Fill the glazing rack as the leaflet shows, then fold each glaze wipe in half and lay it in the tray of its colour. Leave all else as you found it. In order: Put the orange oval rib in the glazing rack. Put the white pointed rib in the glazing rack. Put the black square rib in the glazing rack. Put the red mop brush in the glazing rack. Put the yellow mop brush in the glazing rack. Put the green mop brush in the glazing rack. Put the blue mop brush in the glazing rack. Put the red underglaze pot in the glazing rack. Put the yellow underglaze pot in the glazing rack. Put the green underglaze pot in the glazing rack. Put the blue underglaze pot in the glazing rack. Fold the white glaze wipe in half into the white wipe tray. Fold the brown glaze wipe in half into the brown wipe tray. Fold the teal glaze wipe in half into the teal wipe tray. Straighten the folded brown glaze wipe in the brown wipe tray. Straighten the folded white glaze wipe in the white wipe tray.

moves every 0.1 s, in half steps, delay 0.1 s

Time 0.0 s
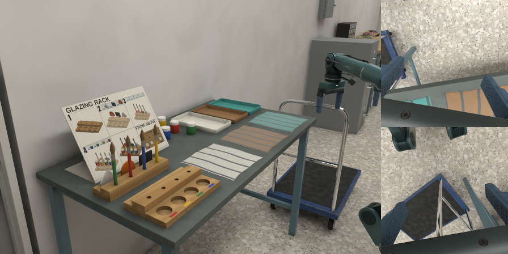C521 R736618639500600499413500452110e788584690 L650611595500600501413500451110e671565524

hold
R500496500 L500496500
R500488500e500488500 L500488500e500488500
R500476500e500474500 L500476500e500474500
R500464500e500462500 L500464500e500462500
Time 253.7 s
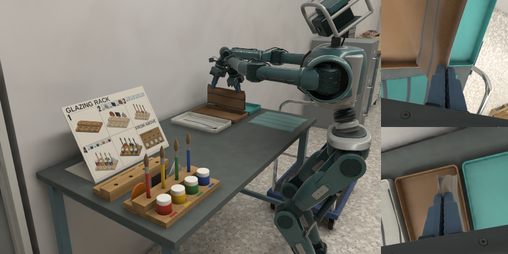C521 R533619735469594511559510580002e625574728 L569618707528586542551450569002e572571611

hold
hold
hold
hold
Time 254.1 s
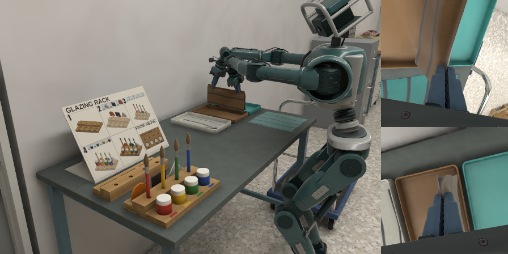C521 R533619735469594511559510580002e625574728 L569618707528586542551450569002e572571611

hold
hold
hold
hold
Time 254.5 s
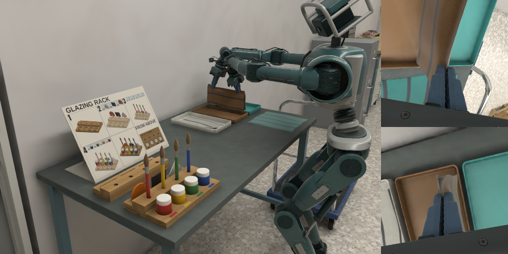C521 R533619735469594511559510580002e625574728 L569618707528586542551450569002e572571611

hold
hold
R498504498 L500504500
R496508499 L498510498
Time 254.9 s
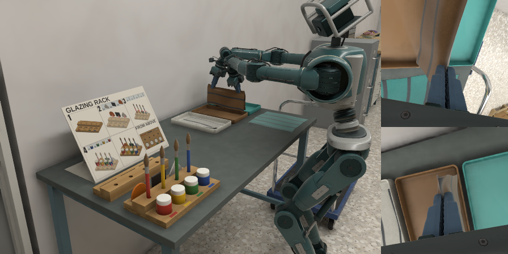C521 R533619735469594511559510580002e625574728 L569618707528586542551450569002e572571611

R493516497502500500500 L493516497
R491520495 L491520493
R488524492504502499500 L490524491
R486526490504502497500 L488526490
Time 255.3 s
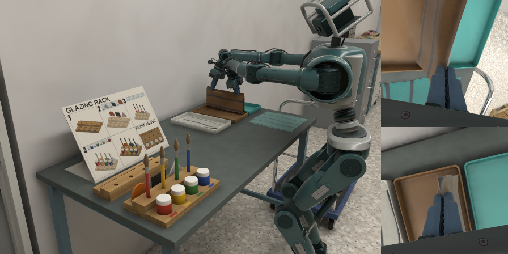C521 R532622734469594512559509580002e624575727 L568622706528586542551450569002e571573610

R485526486504500497500 L488526488
R487524486504500497500 L487524484
R487522484506500497500 L487522484
R485520482505500495500 L487520482
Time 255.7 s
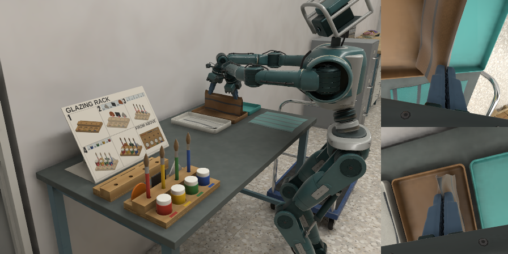C521 R529628731472595515560505580002e619577723 L564627703527586542552450569002e569576607

R484518480503500495500 L489518482
R484520478503500495500 L488518480e485502482
R484520480504500497500 L487520482
R484522480502500498500 L487520482
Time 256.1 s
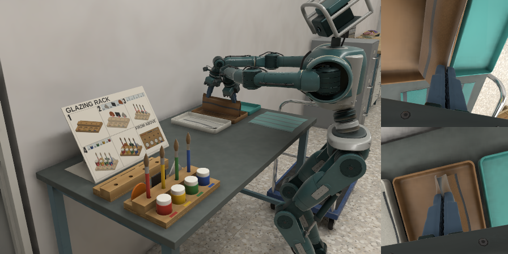C521 R526632726475595517560501580002e614579717 L562631699527586542552450569002e566578604

R487522484502500498500 L487522482
R487522484 L487522482
R487522484 L487522482
R489522486500500498500 L489522482
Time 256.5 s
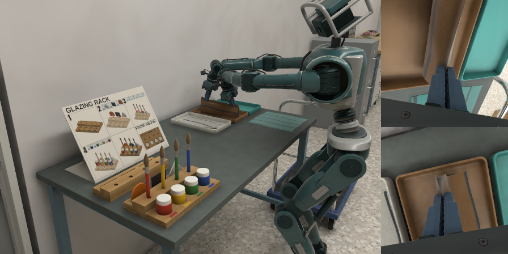C521 R523636723477596518560500580002e612580714 L559635696528586542551450570002e565580601

R489524484 L489524484
R489524486 L489524484
R489526486 L489526486
R489524486 L489526486
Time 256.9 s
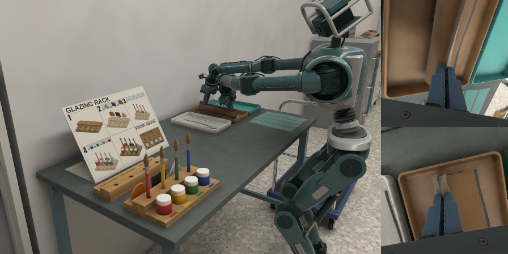C521 R521642720478596518560499580002e609582710 L557640693528586542551450569002e564583598

R489526486 L490526488
R492526487 L492528487
R494524489 L492524491
R494520491 L492520491
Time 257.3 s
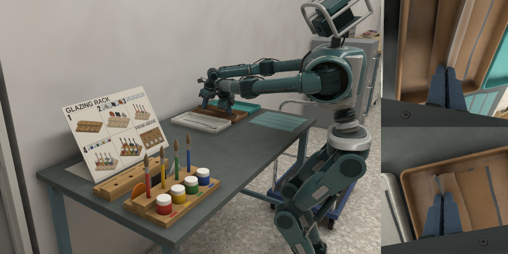C521 R519647717477596518560499580002e606585706 L555646690528586542551450569002e563586597

R495516493 L495514495
R497512496 L495510495
R498506498498500500500 L498506498
hold
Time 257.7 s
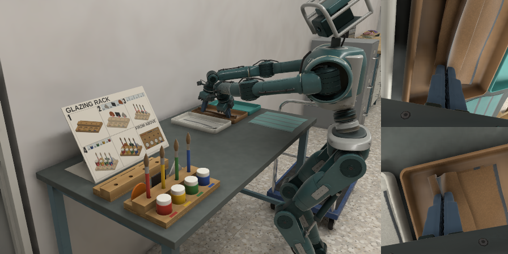C521 R518650716477596517560500580002e605586703 L554649689528586542551450569002e563588596

hold
hold
hold
R500500498 L498498498498500502500
R497500496 L497496496
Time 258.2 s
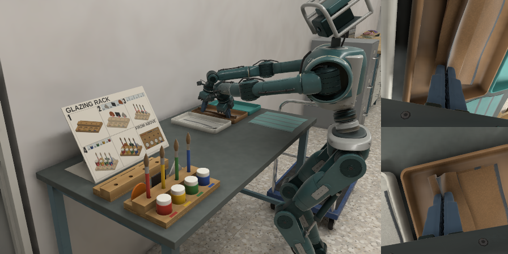C521 R518650716477596517560500580002e605586703 L554649689527587542552450570002e563588596

R495498495 L495496493496500503500
R494496491 L494496491494500503500
R494496491 L494496491494500503500
R492496491 L495498493494500503500
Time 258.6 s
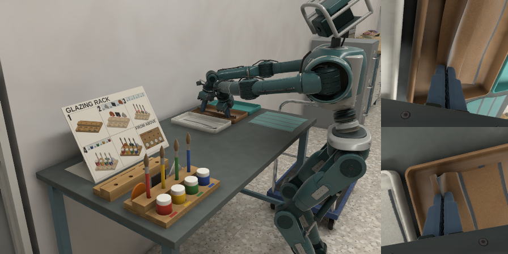C521 R517649714477596517560500580002e604586702 L553648687525588539553453571002e563587596

R493498493 L495498493496500503500e496486503
R495498495 L495498497498500502500
hold
L500500500
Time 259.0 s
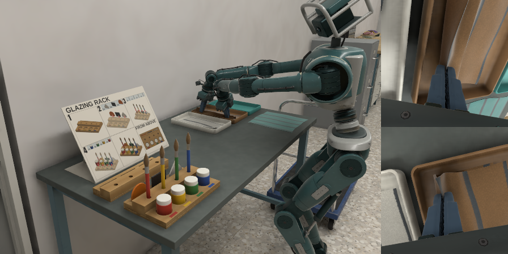C521 R516649713477596517560500580002e603586700 L552648686524590537554456572002e562584596

hold
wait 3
R502496502 L502496502
R503492506e504488511 L503492504
R506484509e507486517 L505486507
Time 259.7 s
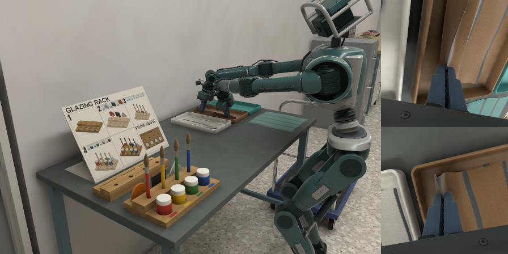C521 R516648713477596517560500580002e603586700 L552647687524590537554456572002e562584596

R508480511 L510480510502500498500
R509476515500500500500 L513474514
R509474517502500502500 L513472516504500497500
R511472516 L513470518
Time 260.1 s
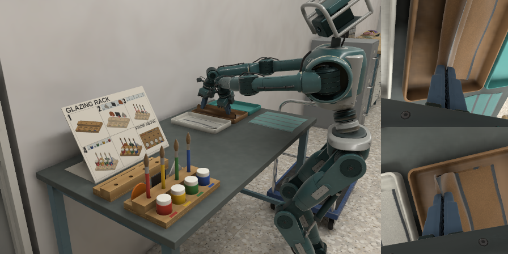C521 R518643716477596518560500580002e606582706 L554642689525589539553454571002e563582597

R513472518 L515472518502500498500
R514472520500500502500 L516474520502500498500
R516474520 L513476518
R516474522 L516476520502500498500
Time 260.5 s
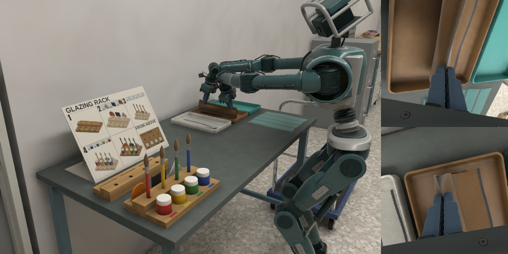C521 R521638720476595518560500580002e610580712 L557637693526588540552453571002e564580599

R516476522 L518476521
R516478524 L518476521502500500500
R516480522500500502500 L516476522504500499500
R516478522 L516478524
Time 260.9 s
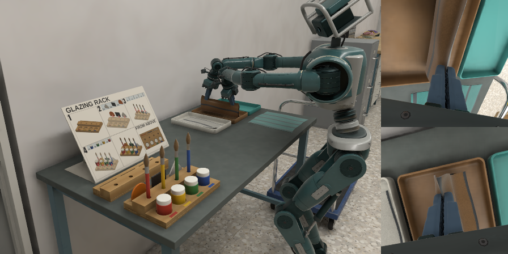C521 R525633725475595518560500580002e613578717 L561632698526587541552451570002e565578602

R516478522 L516480524502500498500
R516478522 L518480523
R518478523498500502500 L516480522
R518480523 L518480523
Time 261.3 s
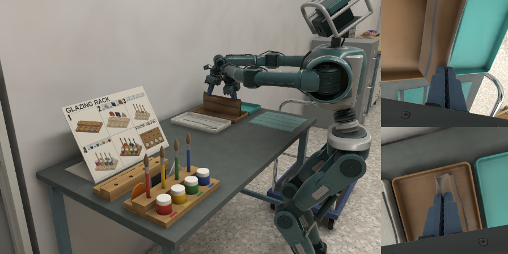C521 R528629729475595518560500580002e616577720 L564628702527587542552450570002e568577606

R519482525496500503500 L516480524
R514484522496500503500 L516482522
R514486520496500503500e519488517 L513486518
R511490514 L511490514e513488516
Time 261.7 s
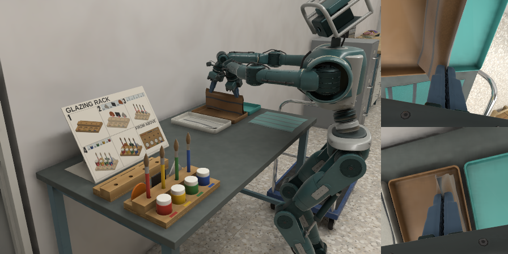C521 R531625734473595516560504580002e621576724 L567624707527587542552450570002e572575611

R508492511 L508492511
R503496506498500500500 L503494506
hold
hold
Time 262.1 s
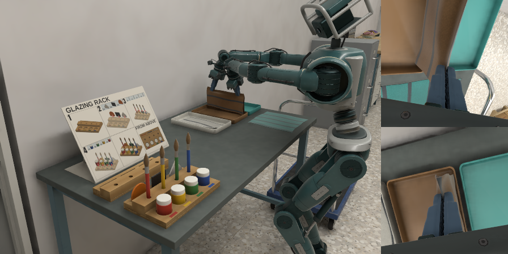C521 R533623735472595515560505580002e623574726 L568622708527587542552450570002e574573613

R500500500
hold
hold
hold
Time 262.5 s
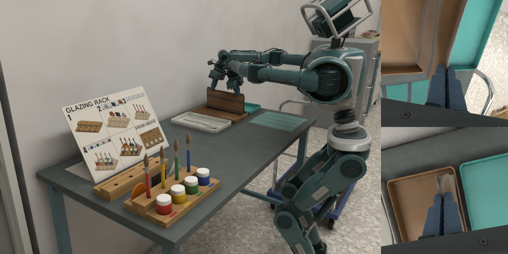C521 R533623735472595515560505580002e623574726 L568623708527587542552450570002e574573613

hold
hold
hold
hold
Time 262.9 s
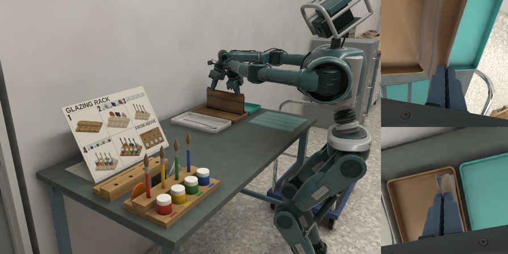C521 R533623735472595515560505580002e623574726 L568623708527587542552450570002e574573613

hold
hold
hold
hold
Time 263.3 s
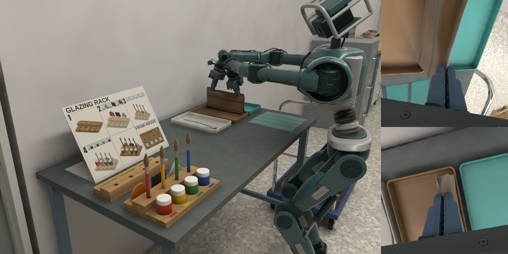C521 R533623735472595515560505580002e623574726 L568623708527587542552450570002e574573613

hold
hold
hold
R500504500502500500500 L500504500
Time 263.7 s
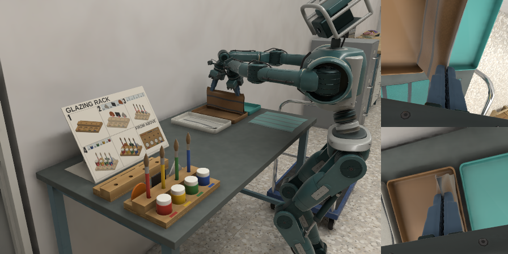C521 R533623735472595515560505580002e623574726 L568623708527587542552450570002e574573613

R498508500 L500506498
R498514498504500497500 L500512498
R497516496506500497500 L497516496
R495520495506500497500 L497520494
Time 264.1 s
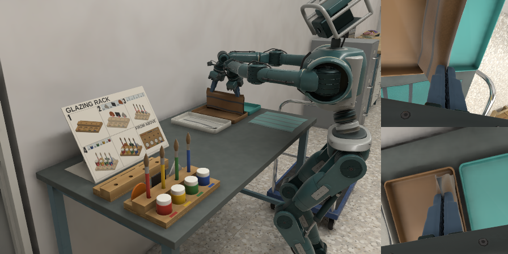C521 R532626735474595517560502580002e622575725 L568625708527587542552450570002e574574613

R495522495504500497500 L497522492
R493524493 L494522491
R490520490500500498500 L494522489
R492520487 L492520487
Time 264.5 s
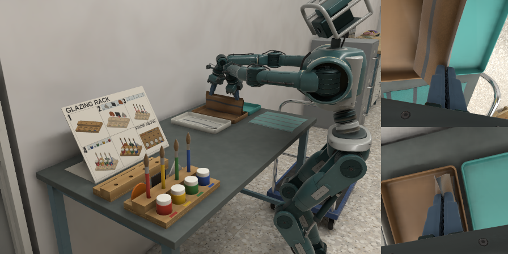C521 R531630734476595518560500580002e620577723 L567629706527587542551450570002e572577611

R492520487 L490520488
R492520487500500500500 L490520488
R492518487 L492520487498500500500
R492518487500500498500 L491518485496500503500
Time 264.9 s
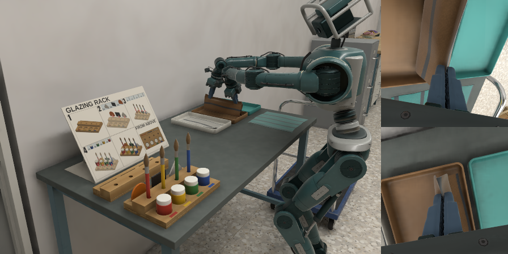C521 R529635731476595518560500580002e618579721 L565634704527587541552451570002e570579609

R490518488 L489518486
R488520488 L487520486496500503500
R488520488498500500500 L489522486
R490518488 L489520486496500503500
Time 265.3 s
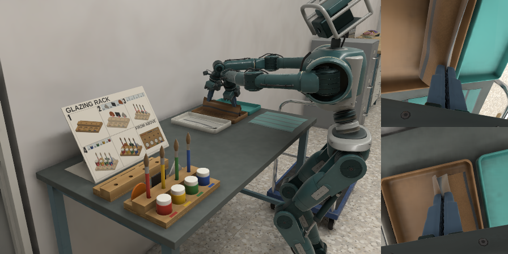C521 R527638728477596518560499580002e615580718 L563637701525588539552453571002e569580607

R490516488 L489518486496500503500
R489518486 L490516488496500503500
R489520486 L489518486496500503500
R489520486 L489520486494500503500
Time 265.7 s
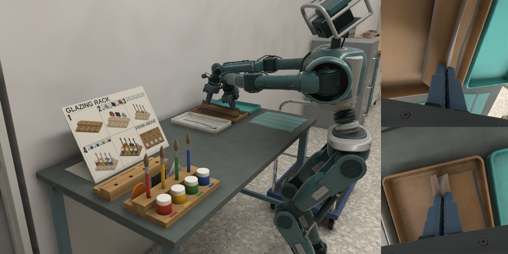C521 R525642726477596517560500580002e613582716 L561641698524590537553456572002e569582606

R487520486 L490520488494500503500
R489518486 L492520487494500503500e502498500
R489518486500500498500 L492520487497500505500
R489518486 L490518488497500505500
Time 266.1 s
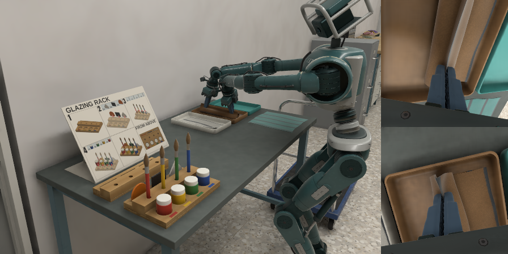C521 R523646723477596517560500580002e610584712 L559645695522592534554460574002e569583606

R489520484 L492518487494500503500
R489518486 L492516487493500505500
R490516488 L489516486491500506500
R489514486500500498500 L487514484491500506500
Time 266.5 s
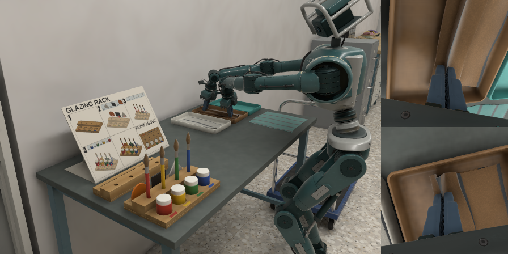C521 R521650719478596517560500580002e607585707 L557649693518594530556465575002e569583605

R489512484 L487510482491500506500
R489508482 L487506482493500505500
R489504484 L489502484
R490502488498500500500 L492502487496500503500
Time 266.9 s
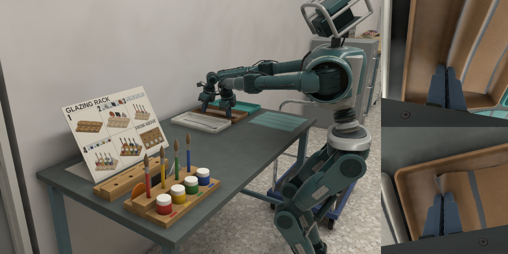C521 R518652716479596517560499580002e604586701 L554651689515596525557471577002e568583605

R492500491 L494500491
L497500496
hold
R498500500 L500500500
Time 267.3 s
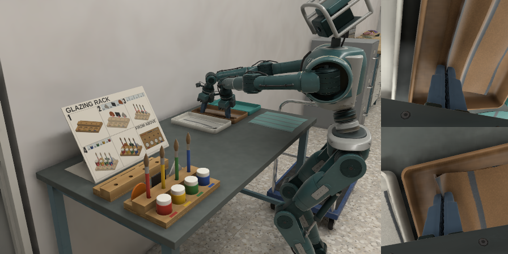C521 R517652715479596516560500580002e603586699 L553651688514596524557472577002e568583604

hold
hold
hold
R500500498 L500500498
R497500496 L497500494
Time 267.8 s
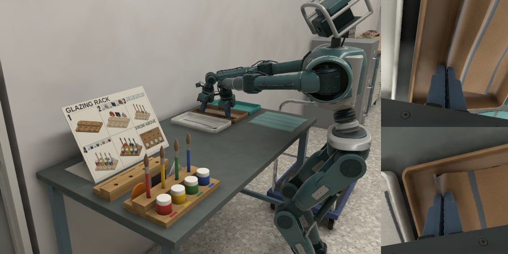C521 R517652715479596516560500580002e603586698 L553651688514596524557472577002e568583604

R495500493 L494500491
R492500491 L492500491
R495500493 L495500493
R495500495 L497500494
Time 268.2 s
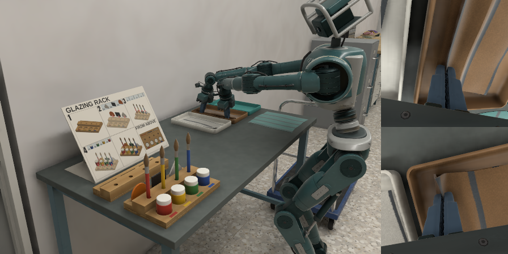C521 R516652713479596516560500580002e602586696 L552651686514596524557472577002e566583603

hold
hold
hold
R502500502 L502500502
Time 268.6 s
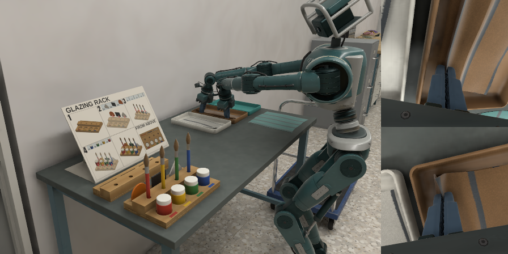C521 R516652713479596516560500580002e601586695 L551651686514596524557472577002e566583602

R503500506 L505500505502500500500
R508500511 L506500509504500497500
R510500512 L508500511
R508500511 L508500511502500498500
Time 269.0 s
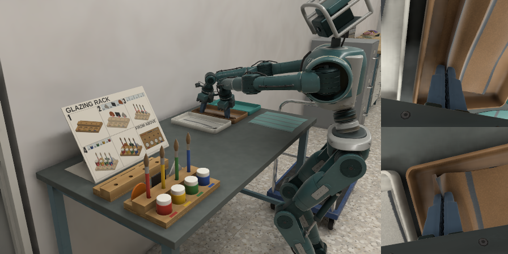C521 R517652714479596516560500580002e603586698 L552651687515595525557470577002e567583603

R505500507 L506498509502500500500
L503498504502500500500
hold
hold
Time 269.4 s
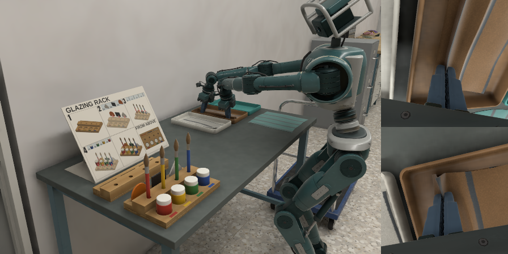C521 R518652715479596516560500580002e603586700 L553651688516595526557469577002e567583603

hold
R498500500500500500514 L500500500500500500515
R498500500500500500511 L500500500500500500511
hold
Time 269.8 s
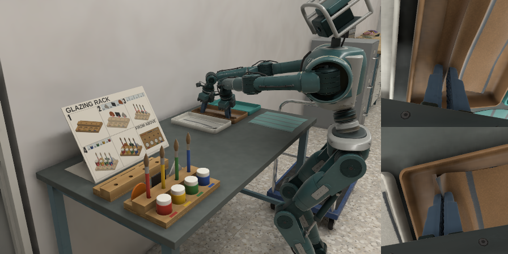C521 R517652715479596516560500580011e603586699 L553651688516595527557469577013e567583603

hold
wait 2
R497496496 L497498496
R495492493 L495494493
R492486489 L492486489
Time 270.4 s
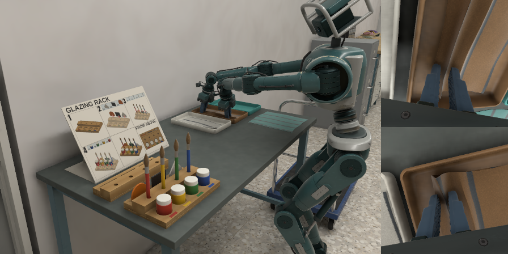C521 R517651715479596516560500580013e602586698 L553650688516595526557469577013e566583602

R492482487500500500505 L492480487500500500505
R492474487 L492474487e487478484
R494466487 L494468489e487474482
R498460488500500502500 L498462488502500502500e482472477
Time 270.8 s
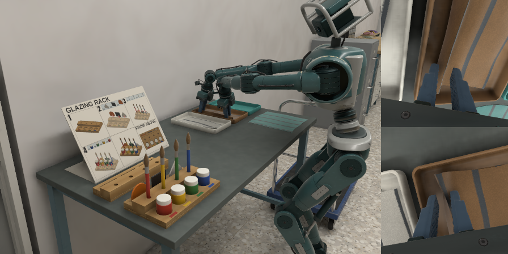C521 R515647712479596516560500580018e601583697 L551646685515595527557469576018e563579599

R504460489501500506504 L506462487504498501504
R509458490501500508500 L508462488507498503500
R512462490501500506504e524480543 L510462490507498503504
R512464490501500506500 L512462490507498503500
